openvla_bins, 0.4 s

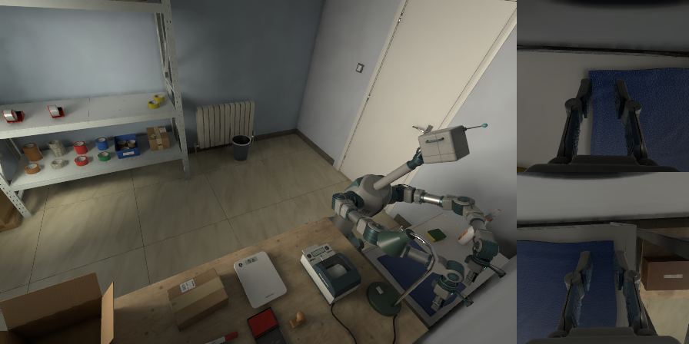R 818 608 1075, 4 90 44, -89 23 -40, 28. L 1066 546 1190, 3 90 44, -89 23 -40, 28. Base. Camera 1941, 9 -77 -63

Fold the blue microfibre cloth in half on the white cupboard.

129 133 130 128 128 128 73 129 133 130 128 128 128 74 128 128 128
